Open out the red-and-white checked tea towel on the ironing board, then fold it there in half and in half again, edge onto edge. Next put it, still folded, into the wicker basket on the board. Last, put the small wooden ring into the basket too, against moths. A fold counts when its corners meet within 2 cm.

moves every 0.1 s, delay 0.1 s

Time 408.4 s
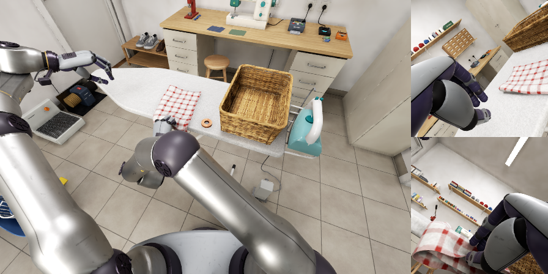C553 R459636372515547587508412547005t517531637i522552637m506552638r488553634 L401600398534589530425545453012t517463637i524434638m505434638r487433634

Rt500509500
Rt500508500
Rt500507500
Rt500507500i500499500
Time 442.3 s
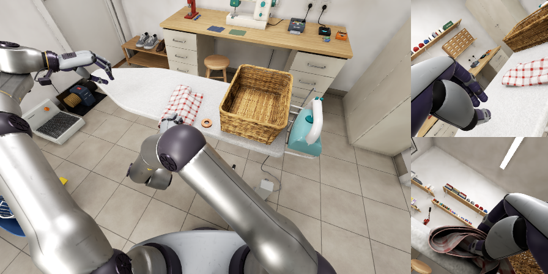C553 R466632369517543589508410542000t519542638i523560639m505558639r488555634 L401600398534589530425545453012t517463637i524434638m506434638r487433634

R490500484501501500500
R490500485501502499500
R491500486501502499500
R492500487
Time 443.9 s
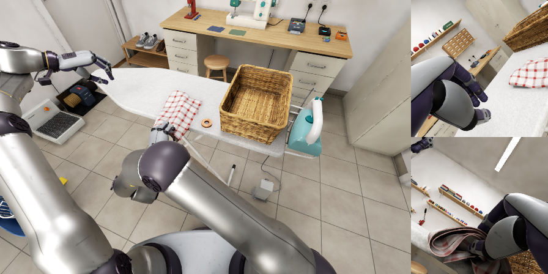C553 R460631360520541589509409541000t519543638i523560639m506558639r488555634 L401600398534589530425545453012t517463637i524434638m506434638r487433634

R503468511490500502500
R503465514488499502500
R504462515489498502500
R505461516489499503500
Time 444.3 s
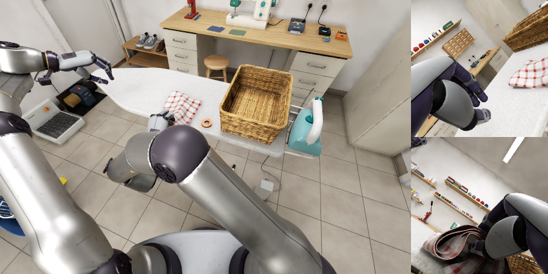C553 R461618365518555582511416554000t519542638i523560639m506558639r488555634 L401600398534589530425545453012t517463637i524434638m506434638r487433634

R505462518490500503500
R505461521490500503500
R506462523491500502500
R507462524492500502500
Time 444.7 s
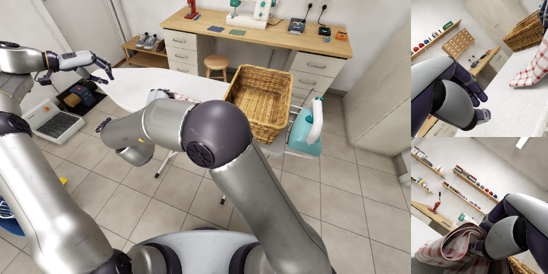C553 R463602373515567572514426566000t519542638i523560639m506558639r488555634 L401600398534589530425545453012t517463637i524434638m506434638r487433634

R506463524492498502500
R506463524493497502500
R508465526496496501500
R509468527498496501500
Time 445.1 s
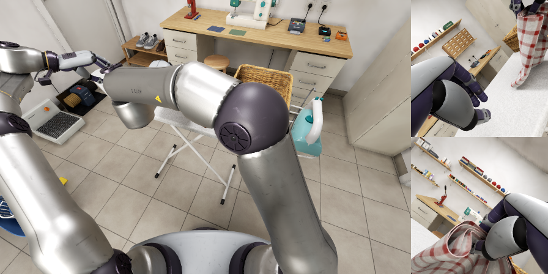C553 R465586383512575565514434574000t519542638i523560639m505558639r488555634 L401600398534589530425545453012t517463637i524434638m506434638r487433634

R510472531500497500500
R511476534503498500500
R512480535504498500500
R512481535505499500500
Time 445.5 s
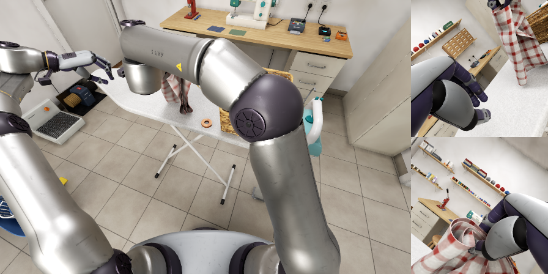C553 R470575397510574566511433574000t519542638i523560639m506558639r488555634 L401600398534589530425545452012t517463637i524434638m505434638r487433634

R512486536506499499500
R511492536506499499500
R512497535506499499500
R511502535506499499500
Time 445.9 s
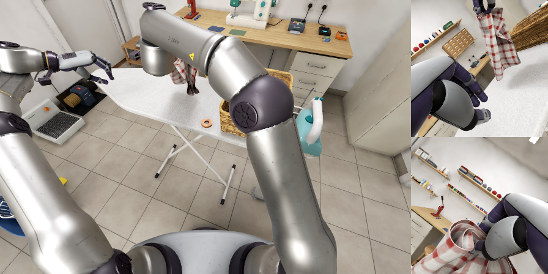C553 R475569413510569572509428569000t519542638i523560639m506558639r488555634 L401600398534589530425545452012t517463637i524434638m506434638r487433634

R511504534506499500500
R511504533506499500500
R510504529506499500500
R507505523505499499500
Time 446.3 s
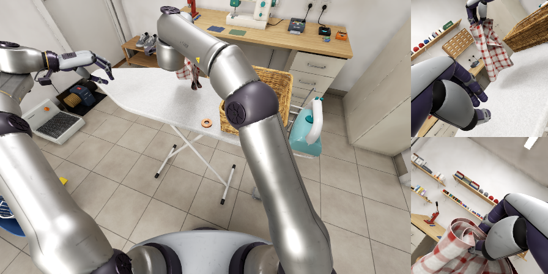C553 R480571427509563577507422563000t519542638i523560639m505558639r488555634 L401600398534589530425545452012t517463637i524434638m506434638r487433634

R503511510501500500500
R500518497497500501500
R498524490494500501500
R497526488492500501500
